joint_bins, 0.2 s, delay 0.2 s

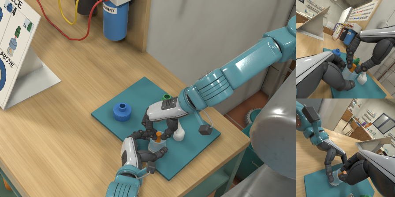R joints 98 31 -98 121 -128 62 -119, 447 -15 77, 0 0 -100, 77 64 0, 9, tips 15 34 124, 21 57 126, 4 59 125. L joints 22 31 -44 115 34 -27 76, 452 -14 38, 0 -94 -34, -100 0 0, 38, tips 16 -18 125, 21 -70 125, 5 -73 125. Torso joints 263. Base. Camera -41 491 993, 49 -45 -74, -61 -79 8

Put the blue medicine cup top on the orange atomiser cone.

131 128 130 128 133 129 127 110 128 119 128 128 138 128 128 137 128 128 128 128 128 128 128 128 61 128 128 128 128 128 128 128 128 128 128 128 128 128
